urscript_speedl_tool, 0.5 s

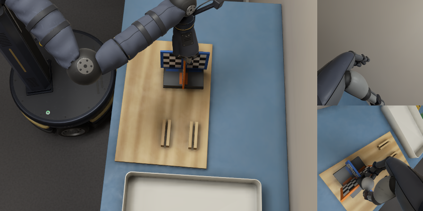R 66 1183 660, -12 91 40, 25 42 -87, 31, tips 11 23 124, 25 67 125, 6 70 126, -10 43 55, -22 42 51. L 23 1020 1088, 59 -11 -80, -81 -2 -59, 96, tips 15 12 123, 21 -106 124, 4 -106 125, -13 -107 122, -28 -104 102. Camera 1375, -2 93 36, 100 2 0

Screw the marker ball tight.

speedl(in_tool([0.000, 0.000, 0.000, 0.00, 0.00, 0.00]), a=5) # right
rq_move(101) # right
set_thumb([0.007, -0.024, 0.000]) # right
set_index([-0.002, 0.027, 0.000]) # right
set_middle([0.000, 0.025, 0.000]) # right
set_ring([0.001, -0.004, 0.018]) # right
set_little([0.000, -0.005, 0.014]) # right
speedl(in_tool([0.000, 0.000, 0.000, 0.00, 0.00, 0.00]), a=5) # left
rq_move(0) # left
set_thumb([0.000, 0.000, 0.000]) # left
set_index([0.000, 0.000, 0.000]) # left
set_middle([0.000, 0.000, 0.000]) # left
set_ring([0.000, 0.000, 0.000]) # left
set_little([0.000, 0.000, 0.000]) # left
